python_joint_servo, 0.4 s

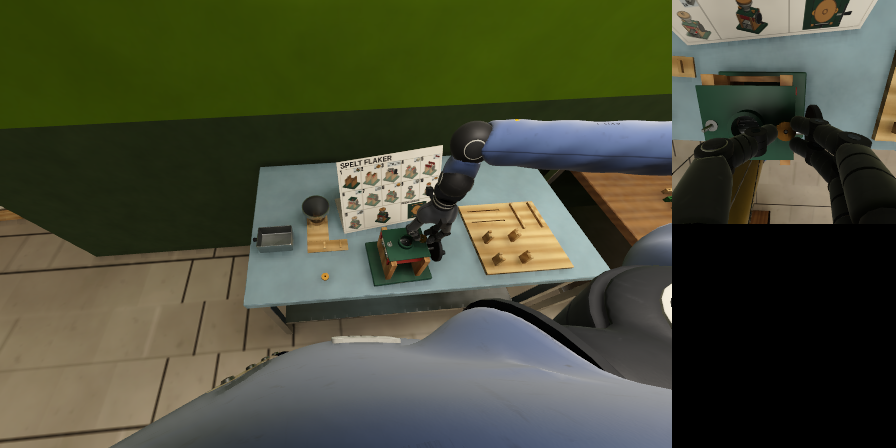R joints 73 71 -94 133 -79 -18 -112, 469 -387 178, 0 0 -100, -13 -99 0, 15, tips 0 -20 177, 15 17 178, -15 18 178. Torso joints 920. Base. Camera 124 -23 888, 53 -11 -84, -20 -98 0
arm.servo_j([1.279, 1.237, -1.649, 2.328, -1.379, -0.321, -1.948])
arm.gripper.move(0.015)
arm.move_thumb(0.000, -0.020, 0.177)
arm.move_index(0.015, 0.017, 0.178)
arm.move_middle(-0.015, 0.018, 0.178)
torso.move(0.920)
base.move(0.000, 0.000, 0.000)

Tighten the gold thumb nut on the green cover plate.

arm.servo_j([1.256, 1.234, -1.622, 2.322, -1.387, -0.318, -1.424])
arm.gripper.move(0.014)
arm.move_thumb(0.000, -0.019, 0.176)
arm.move_index(0.015, 0.018, 0.177)
arm.move_middle(-0.015, 0.017, 0.178)
